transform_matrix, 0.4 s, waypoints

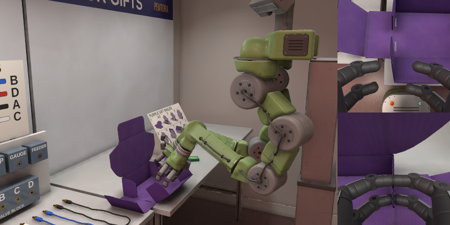R 584 -119 68, 68 0 -73, 1 -100 0, 0, tips 19 -6 126, 18 5 126, -18 6 133, -18 -8 133. L 425 125 110, 50 -1 -86, -2 -100 0, 44, tips 18 34 133, 18 -26 131, -18 -31 131, -18 26 131. Base. Camera -128 1230 635, 43 -88 -20, -90 -44 0
right matrix: 0.733 0.006 0.680 0.584 0.007 -1.000 0.001 -0.119 0.680 0.004 -0.733 0.068; gripper: 0.000; thumb: 0.019 -0.006 0.126; index: 0.018 0.005 0.126; middle: -0.018 0.006 0.133; ring: -0.018 -0.008 0.133
left matrix: 0.865 -0.015 0.502 0.425 -0.012 -1.000 -0.010 0.125 0.502 0.003 -0.865 0.110; gripper: 0.044; thumb: 0.018 0.034 0.133; index: 0.018 -0.026 0.131; middle: -0.018 -0.031 0.131; ring: -0.018 0.026 0.131
base: 0.000 0.000 0.000

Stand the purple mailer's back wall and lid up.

right matrix: 0.755 0.006 0.656 0.583 0.008 -1.000 0.000 -0.120 0.656 0.005 -0.755 0.055; thumb: 0.019 0.000 0.126; index: 0.018 -0.006 0.124; middle: -0.018 -0.006 0.123; ring: -0.018 0.006 0.123
left matrix: 0.865 -0.015 0.501 0.430 -0.011 -1.000 -0.011 0.125 0.502 0.004 -0.865 0.107; gripper: 0.031; thumb: 0.018 0.028 0.131; index: 0.018 -0.018 0.131; middle: -0.018 -0.024 0.131; ring: -0.018 0.018 0.131
